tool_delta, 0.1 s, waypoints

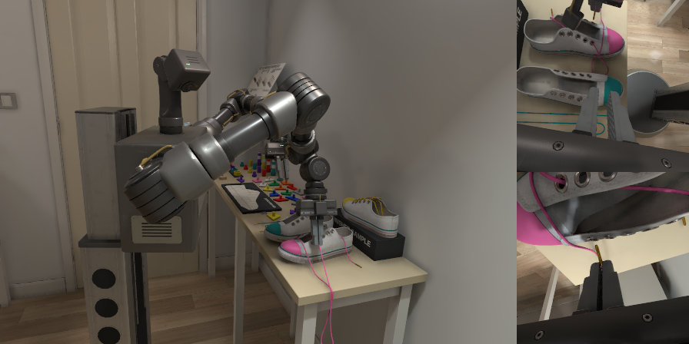R 188 423 870, 6 93 -35, 98 0 17, 2. L 99 293 1101, 10 81 -58, -98 0 -18, 12. Base. Camera 507, 1 25 97, 100 -4 0

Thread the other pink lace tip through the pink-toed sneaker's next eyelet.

R499501500500501500498 L500500500500500500501 B500500500
